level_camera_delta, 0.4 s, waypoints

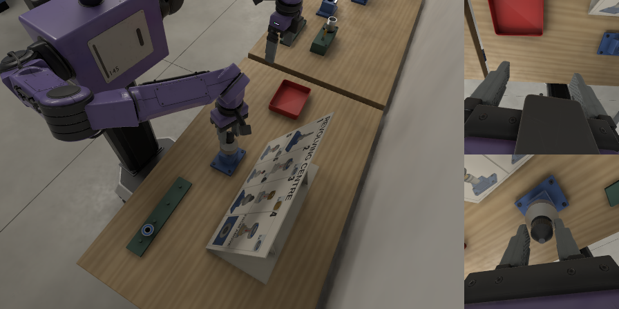R 10 668 474, 0 100 0, -80 0 -60, 39. L 158 535 702, 0 100 0, -60 0 -80, 94. Base. Camera 809, 2 85 52, 100 -3 0

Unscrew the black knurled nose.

R501500498500620500500 L500500500 B500500500
